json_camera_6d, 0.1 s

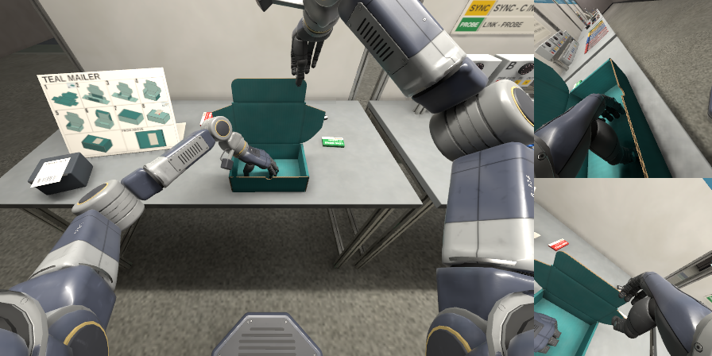R 78 -262 497, 0 57 82, -2 -82 57, 36, tips 15 22 124, 21 72 125, 4 73 125, -13 72 122, -28 74 109. L -24 5 692, 1 66 75, -100 7 -5, 66, tips 15 -6 124, 21 -87 126, 4 -87 125, -13 -88 121, -27 -86 110. Base. Head 0 49. Camera 1400, 0 -66 -75
{"right": {"position": [0.078, -0.262, 0.497], "rotation": [-1.000, 0.017, -0.016, -0.023, -0.821, 0.571], "gripper": 0.036, "thumb": [0.015, 0.022, 0.124], "index": [0.021, 0.072, 0.125], "middle": [0.004, 0.073, 0.125], "ring": [-0.013, 0.072, 0.122], "little": [-0.028, 0.074, 0.109]}, "left": {"position": [-0.024, 0.005, 0.692], "rotation": [0.084, 0.752, -0.654, -0.996, 0.068, -0.050], "gripper": 0.066, "thumb": [0.015, -0.006, 0.124], "index": [0.021, -0.087, 0.126], "middle": [0.004, -0.087, 0.125], "ring": [-0.013, -0.088, 0.121], "little": [-0.027, -0.086, 0.110]}, "base": [0.000, 0.000, 0.000], "head": [0.001, 0.850]}

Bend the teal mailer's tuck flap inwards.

{"right": {"position": [0.076, -0.292, 0.520], "rotation": [-1.000, -0.003, 0.001, 0.003, -0.789, 0.614], "gripper": 0.036, "thumb": [0.015, 0.021, 0.124], "index": [0.021, 0.072, 0.125], "middle": [0.004, 0.073, 0.125], "ring": [-0.013, 0.072, 0.122], "little": [-0.028, 0.075, 0.109]}, "left": {"position": [-0.026, 0.011, 0.700], "rotation": [0.084, 0.749, -0.657, -0.996, 0.064, -0.055], "gripper": 0.066, "thumb": [0.015, -0.006, 0.124], "index": [0.021, -0.087, 0.126], "middle": [0.004, -0.088, 0.125], "ring": [-0.013, -0.088, 0.121], "little": [-0.028, -0.090, 0.109]}, "base": [0.000, 0.000, 0.000], "head": [-0.001, 0.850]}
